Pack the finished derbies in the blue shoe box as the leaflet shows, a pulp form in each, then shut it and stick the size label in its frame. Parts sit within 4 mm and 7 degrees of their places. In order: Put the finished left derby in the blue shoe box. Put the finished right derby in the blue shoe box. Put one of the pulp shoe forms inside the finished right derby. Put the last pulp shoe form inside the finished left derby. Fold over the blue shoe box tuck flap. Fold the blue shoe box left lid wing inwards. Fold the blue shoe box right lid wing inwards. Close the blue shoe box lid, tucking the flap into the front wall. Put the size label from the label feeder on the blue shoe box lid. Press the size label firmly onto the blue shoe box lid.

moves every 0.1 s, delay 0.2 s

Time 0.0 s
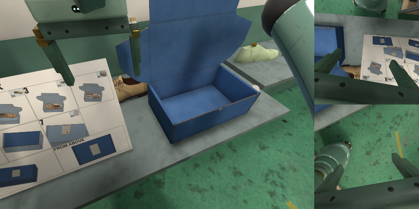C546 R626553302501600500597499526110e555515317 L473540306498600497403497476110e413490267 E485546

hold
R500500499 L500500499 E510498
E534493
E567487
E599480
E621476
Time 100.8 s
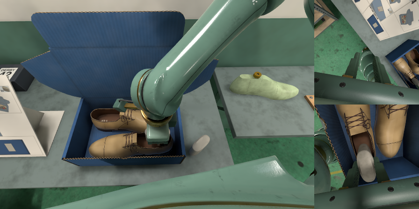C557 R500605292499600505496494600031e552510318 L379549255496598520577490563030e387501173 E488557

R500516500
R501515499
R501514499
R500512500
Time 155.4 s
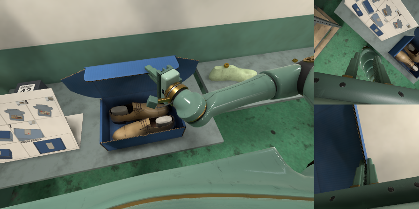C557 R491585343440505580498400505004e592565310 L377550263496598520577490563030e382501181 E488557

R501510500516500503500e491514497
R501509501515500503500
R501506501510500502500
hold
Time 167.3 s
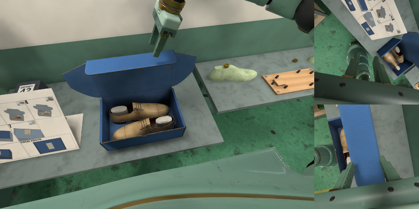C557 R497579358466594495480499598057e576530322 L375553269510596526565474572030e376510184 E488557

L500524546498484475500e477539541
R500500500 L505527550495485475500
L510528555492486476500
L516527557489487479500e490529561
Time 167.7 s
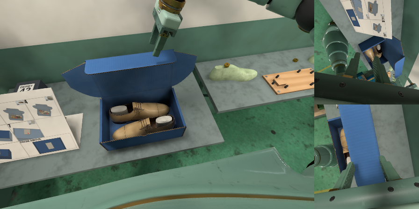C557 R497578358466594495480499598057e577529322 L373563288539586533529454584030e366525198 E488557

L522525557487488482500e496521563
L526522557485489486500e502512564
L527518554485491491500e507506564
L526512551485491495500
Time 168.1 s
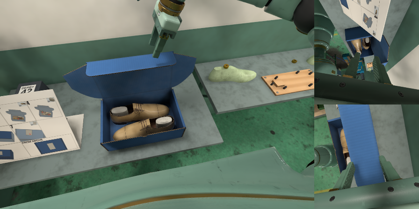C557 R496580358466594495480499598057e576530322 L379577312559576527501466594030e361540223 E488557

L525508545486492498500e515495554
L523505538488493500500
L519500532490493502500e517488538
L515499526492494503500
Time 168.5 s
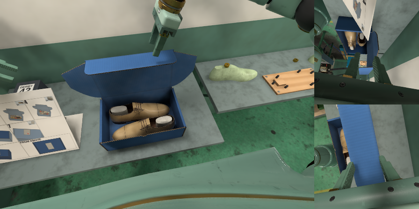C557 R497578358466594495480499598057e576529322 L390580332562577517488488598030e366538249 E488557

L511498519495495504500
L507499512497497503500e508493514
L503498506
L501498502
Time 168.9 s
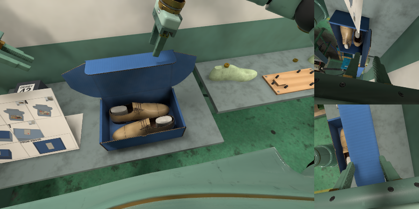C557 R496579358466594494480499598057e576529322 L396581343558581513480498598030e372535263 E488557

hold
hold
hold
R509500503500500501497 L502502500
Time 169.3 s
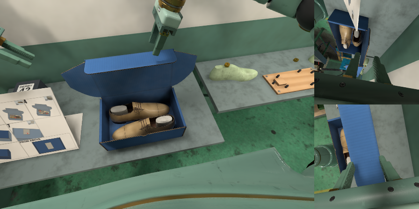C557 R497577358466594495480499598057e576529322 L396579344557581513480498598030e374533265 E488557

R519500506500500503506 L503505500
R530500510499500505506 L506507500e500508500
R537500513498500506506 L508508501
R540500514498500507506 L507509501
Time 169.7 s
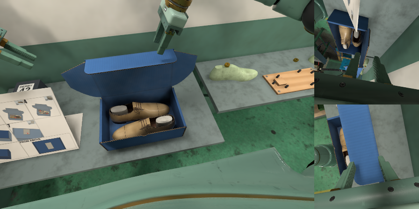C557 R502578359464593494480498598050e580530321 L397581344557581513480498598030e374533265 E488557

R540500514499500507506 L507509501500499500505e500508500
R540501513499500507506 L507509500
R539501513499500506506 L507508500500500500497
R539503512498500506506 L507508501
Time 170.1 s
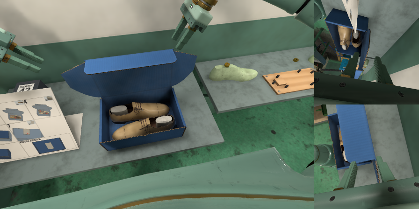C557 R518578366454589492480498598042e591534317 L400585345557581514479498598035e374537265 E488557

R539504512498500506506 L507509501
R537510512499499506507 L506509500
R535515511499500505500 L506509500
R529519509499500504500 L507509500
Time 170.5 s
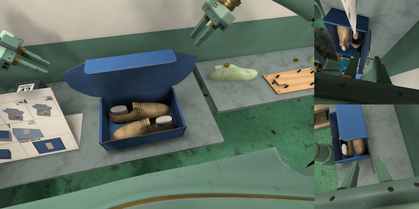C557 R535580371446584490480499598035e599538312 L403589345557581513480498598032e374539265 E488557

R522521507499500503500 L507509501500500500504
R508523503 L505508501
R495523500 L504507501
R490519498500500500500e497505502 L504505500
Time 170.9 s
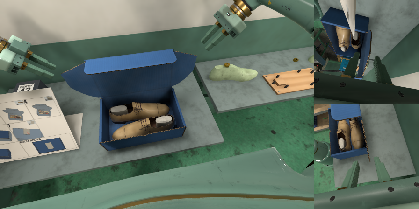C557 R546588375442580489480499598035e601543311 L406593345557581513480498598036e375541266 E488557

R491513498 L503503500
R495506499 L501501500
hold
R500500499 L500500499500500500503
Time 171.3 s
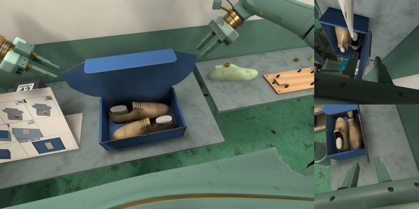C557 R542595374441580488480499598035e600545311 L407595346557581513480498598036e375542266 E488557

hold
L500500499500500500495
hold
hold
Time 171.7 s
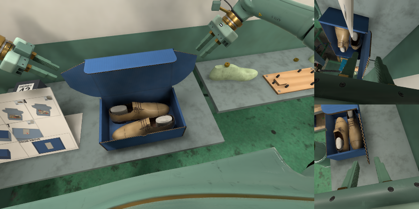C557 R542595374442580488480499598035e600545311 L407595346557581513480498598039e375542266 E488557

hold
hold
hold
L500499499
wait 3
R497504499500501500495 L504504501499499500495
R493509498499501500500 L508508502
R491511498499500500496 L510511503499499500496
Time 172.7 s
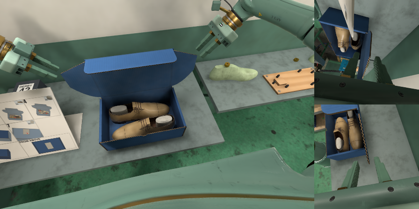C557 R542595374441580488480499598035e600545311 L407595345557581513480498598035e375542266 E488557

R491511498499500500500 L509510503
R491511498499501500495 L509510503499499500496
R491511498499501500500 L509510503
R491511498499501500496 L509511503499500500495
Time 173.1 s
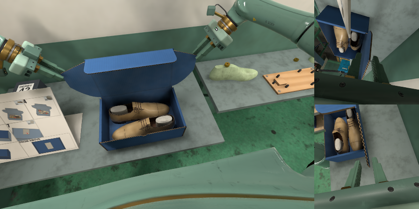C557 R539600373441580488480501598026e598548312 L411599347557581513478500598025e377544268 E488557

R491510499 L508509503
R495506499499500499500 L505505502500499499500
L502502500
L500500499500500500500
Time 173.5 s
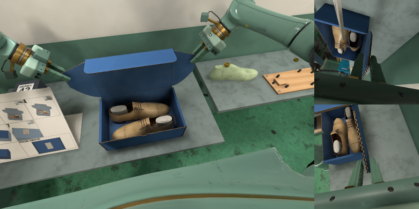C557 R535605373441580487482502598017e596550313 L414603348557581512478501598016e379546270 E488557

R500499500500500500495 L500499499500500500495
L500499499500500500500
R500500500500500500497 L500500499500500500497
hold
